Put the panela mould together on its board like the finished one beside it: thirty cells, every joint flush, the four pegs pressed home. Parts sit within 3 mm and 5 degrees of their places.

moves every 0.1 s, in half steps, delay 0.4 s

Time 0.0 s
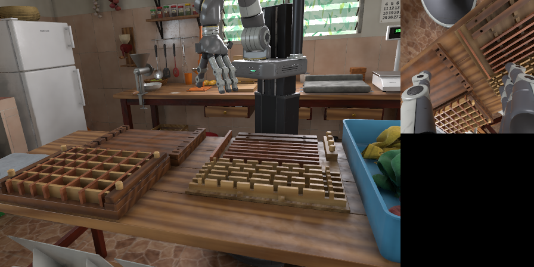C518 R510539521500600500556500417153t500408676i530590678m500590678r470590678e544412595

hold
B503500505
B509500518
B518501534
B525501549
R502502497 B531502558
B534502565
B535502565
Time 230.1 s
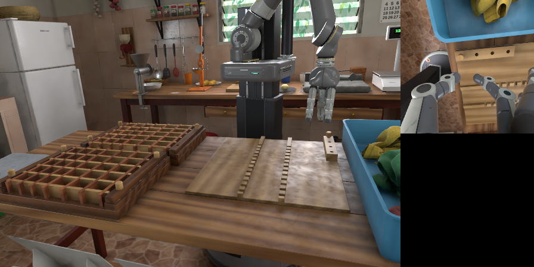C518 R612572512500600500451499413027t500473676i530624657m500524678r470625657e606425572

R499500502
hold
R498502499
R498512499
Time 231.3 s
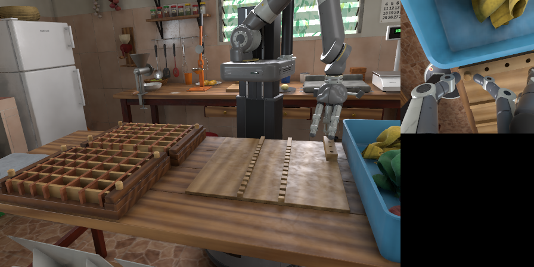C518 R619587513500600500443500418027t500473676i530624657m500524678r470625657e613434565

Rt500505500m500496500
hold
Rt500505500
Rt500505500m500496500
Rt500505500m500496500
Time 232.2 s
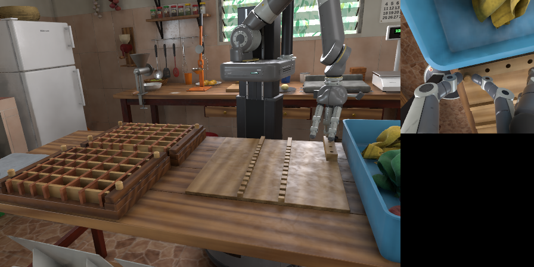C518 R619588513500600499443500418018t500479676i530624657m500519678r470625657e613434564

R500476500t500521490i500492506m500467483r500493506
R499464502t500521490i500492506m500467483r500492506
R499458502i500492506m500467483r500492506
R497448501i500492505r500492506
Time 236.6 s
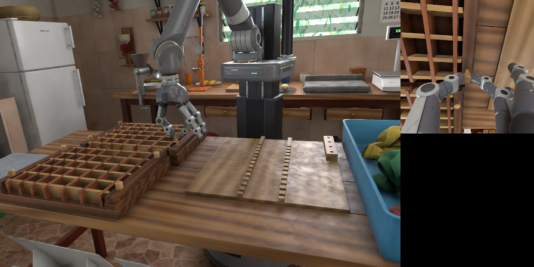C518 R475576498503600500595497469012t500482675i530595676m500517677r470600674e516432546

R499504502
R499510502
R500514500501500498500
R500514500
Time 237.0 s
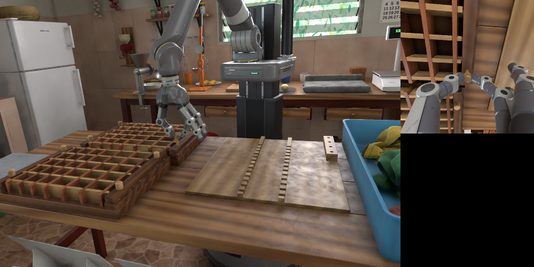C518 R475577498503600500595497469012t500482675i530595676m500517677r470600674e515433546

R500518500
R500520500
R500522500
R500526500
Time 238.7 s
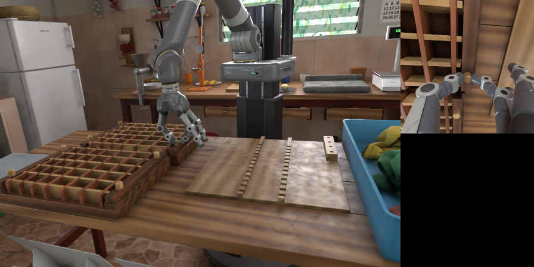C518 R475583498504600500595496469012t500482674i530595676m500517677r470600674e513437544

Rt500498500m500502500
Rt500497500m500503500
Rt500492500i500509496m500507500r500507496
Rt500492500i500519490m500507500r500513491
Rt500493501i500519489r500514491
Rt500493501i500514490r500513490
R497500501t500492502i500510492r500512490
R497490501t500492502i500510492r500509492
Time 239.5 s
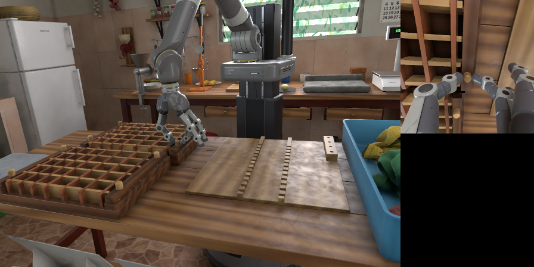C518 R475583498504600500595496469022t500477675i530597676m500522678r470602674e513436544

R497474501t500491502
R499456502t500496501r500503498e523476513
R502442501t500501500i500501499e528470516
R503428499e526464525
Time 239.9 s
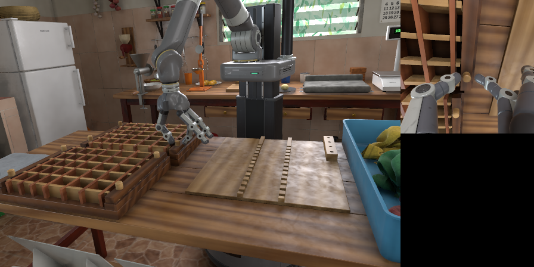C518 R475583498504600500595496469030t500474674i530617663m500527678r470618662e513436544

R499418502502500501500t500503500e526460533
R499422502t500502500i500502498e525466531
R500438500
R501462498
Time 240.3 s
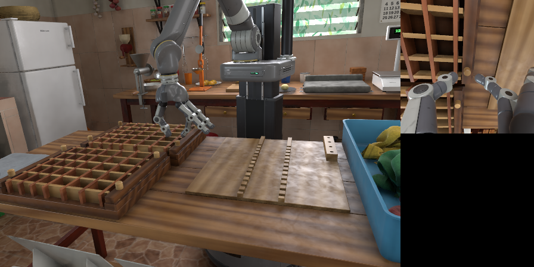C518 R475574498504600500595496469036t500468676i530624658m500527678r470625657e517431547

R500484500
hold
hold
hold
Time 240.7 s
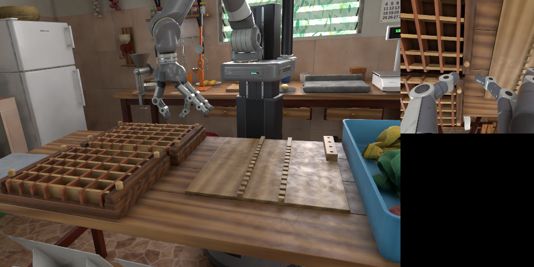C518 R475557498503600500595497469034t500470676i530623659m500527678r470624657e522424554

hold
hold
hold
hold
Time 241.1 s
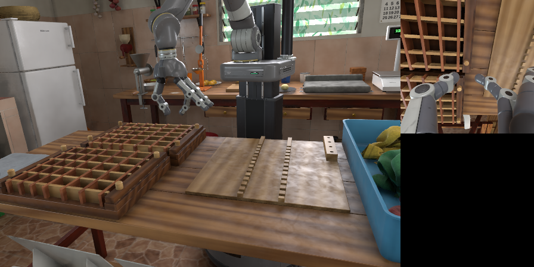C518 R475555498503600501595497469034t500470676i530623659m500527678r470624657e523423555

hold
hold
hold
hold
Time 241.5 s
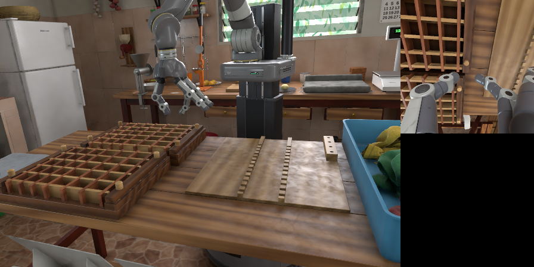C518 R475555498503600501595497469034t500470676i530623659m500527678r470624657e523423555

hold
hold
hold
hold
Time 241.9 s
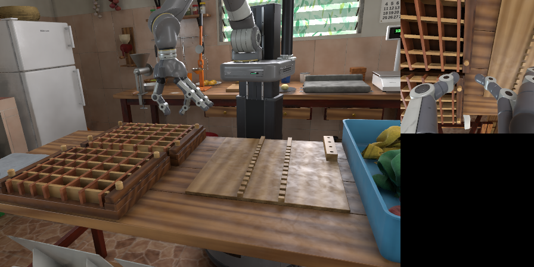C518 R475555498503600501595497469034t500470676i530623659m500527678r470624657e523423555

done
